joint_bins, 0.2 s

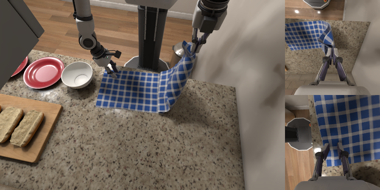R joints 123 -13 107 74 -30 31, 520 -91 20, 2 38 -92, 100 0 2, 29. L joints 154 -3 99 0 -55 1, 541 241 291, 0 5 -100, 0 100 5, 2. Torso joints 741. Camera 925 139 632, -45 -8 -89, -21 98 1

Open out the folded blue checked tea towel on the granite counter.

130 132 136 129 134 121 74 133 126 136 128 132 129 0 128
